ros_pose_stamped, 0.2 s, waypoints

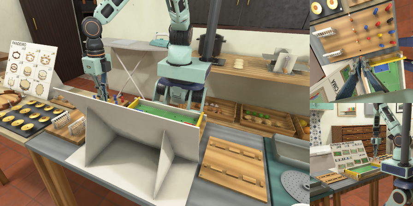R 470 -191 943, 0 0 -100, -100 1 0, 4. Base. Camera 960 274 1296, -79 -36 -50, -42 91 1
pose: {position: {x: 0.4705, y: -0.1908, z: 0.9432}, orientation: {x: -0.704, y: 0.710, z: 0.000, w: 0.002}}
gripper: {position: 0.0036}
base: {forward: 0.0000, left: 0.0000, turn_left: 0.000}

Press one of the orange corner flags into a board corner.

pose: {position: {x: 0.4704, y: -0.1080, z: 0.9489}, orientation: {x: -0.709, y: 0.705, z: 0.003, w: 0.000}}
gripper: {position: 0.0000}
base: {forward: 0.0001, left: -0.0005, turn_left: 0.000}
